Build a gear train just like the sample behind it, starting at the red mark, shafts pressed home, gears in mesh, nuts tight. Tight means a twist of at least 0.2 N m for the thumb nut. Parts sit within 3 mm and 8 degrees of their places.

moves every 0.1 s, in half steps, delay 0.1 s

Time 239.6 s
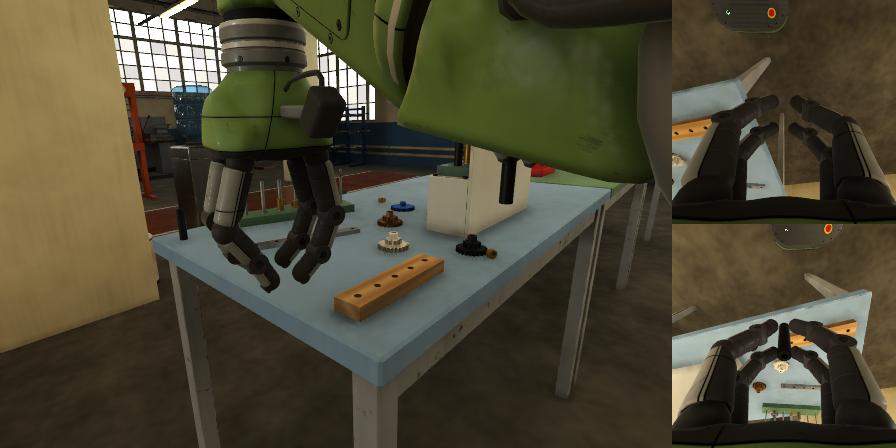C516 R562513372495600508415500447011t518487647i518513646m482514647r482486647e613484317 L489530324498600504415500447012t518514647i518486647m482486647r482514646e529498263

hold
Rr500518492 B500501499
B500503498
B500505497
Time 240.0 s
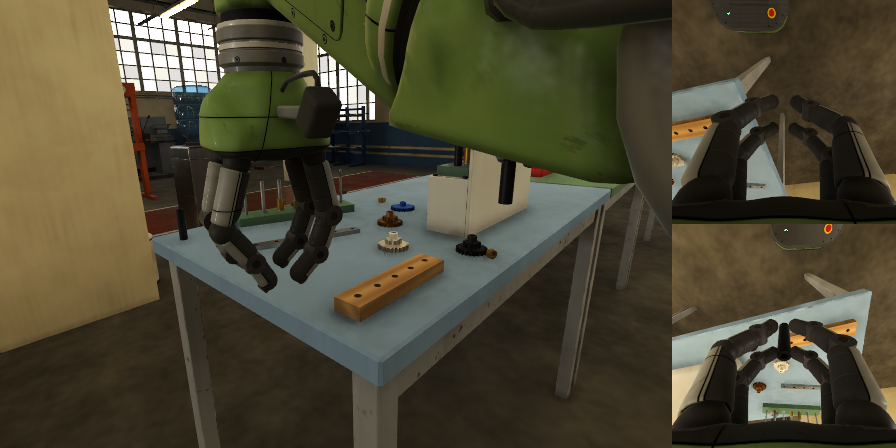C516 R563513372495600508415500448011t518487647i518513646m482513646r482486647e612484316 L488530324498600504415500448012t518514647i518486647m482486647r482514646e529498263

B501506496
B501507495
B501508494
B501509494
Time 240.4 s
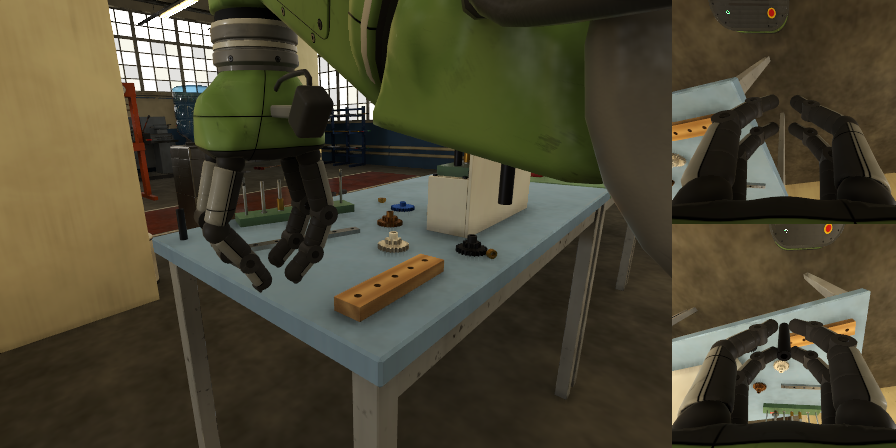C516 R561513371495600508414500449011t518487647i518513646m482513646r482486647e610484314 L486530324498600504414500449012t518514647i518486647m482486647r482514646e526498263

B501509493
B501510493
B501510492
B501510492
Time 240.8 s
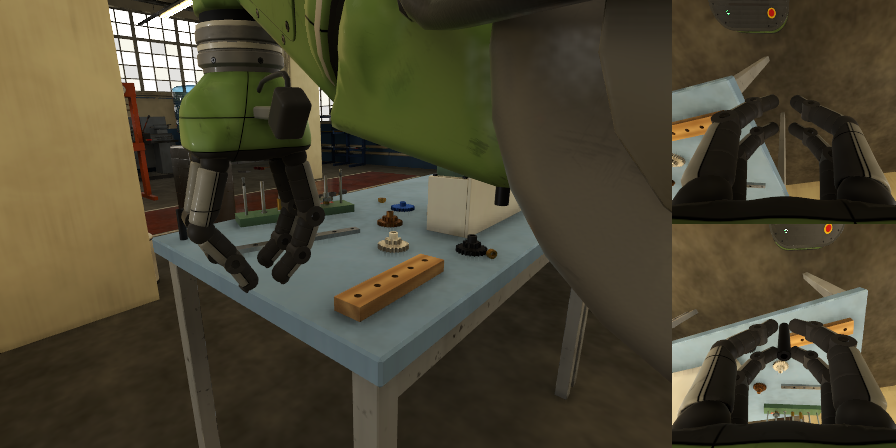C516 R560513370496600508413500450011t518487647i518513646m482513646r482486647e607484312 L484530324498600504413500450012t518514647i518486647m482486647r482514646e522498262

B501510492
B501510493
Rr500519492 B501509494
Rm500482492 B500508494
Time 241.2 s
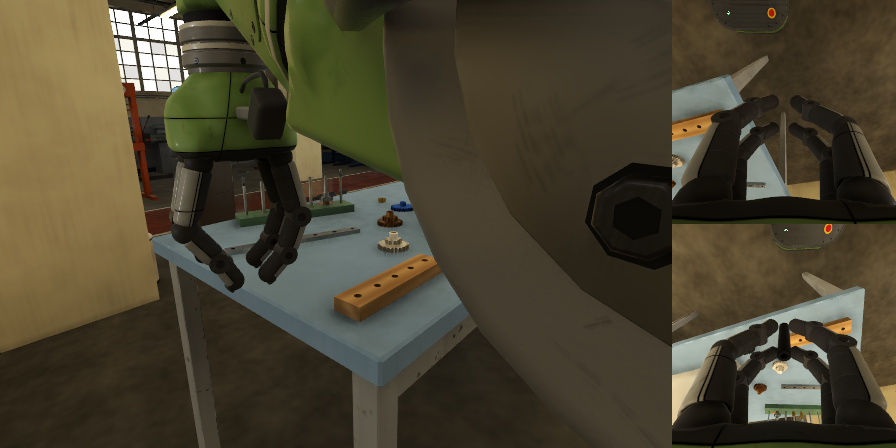C516 R558513368496600508412500453011t518487647i518513646m482513646r482486647e604484309 L481530324498600504412500453012t518514647i518486647m482486647r482514646e518498261

B500506495
B500505496
B501504497
hold
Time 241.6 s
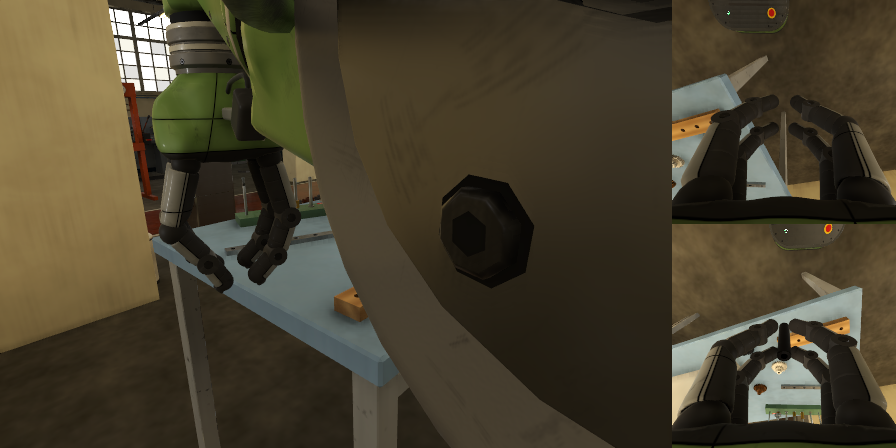C516 R557513367496600508411500454011t518487647i518513646m482513646r482486647e603484308 L480530324498600504411500454012t518514647i518486647m482486647r482514646e516498261

B500501499
hold
B500502498
B501504497
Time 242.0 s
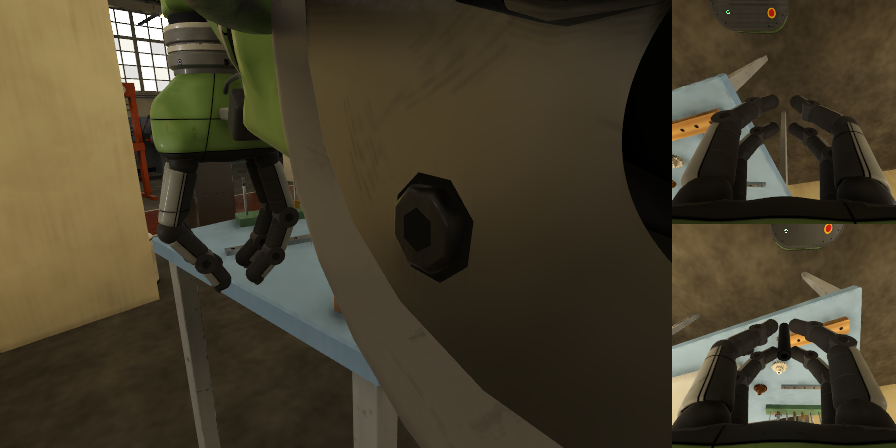C516 R557513367496600508411500454011t518487647i518513646m482513646r482486647e602484308 L479530325498600504411500454012t518514647i518486647m482486647r482514646e515498261

B501506496
Rr500519491 B500507495
B500508494
Rm500483492 B501509494
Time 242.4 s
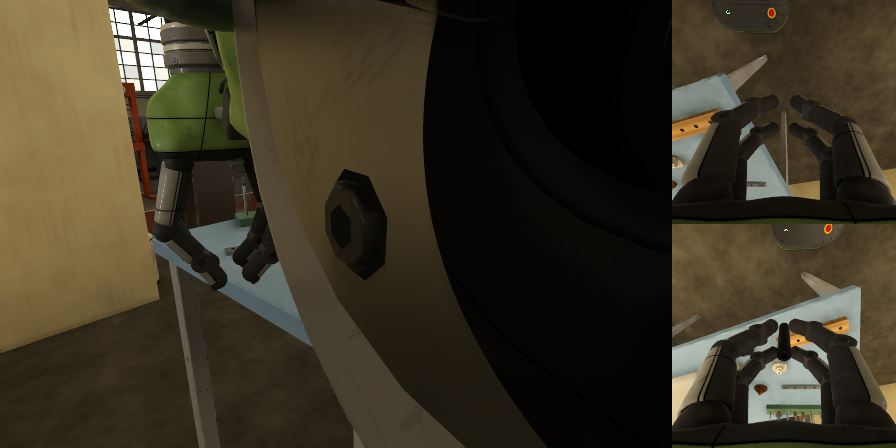C516 R556513366496600508410500455011t518487647i518513646m482513646r482486646e600484306 L477530325498600504411500455012t518514647i518486647m482486647r482514646e512498261

B501510493
B501510492
B501510492
Rm500482492 B501510493
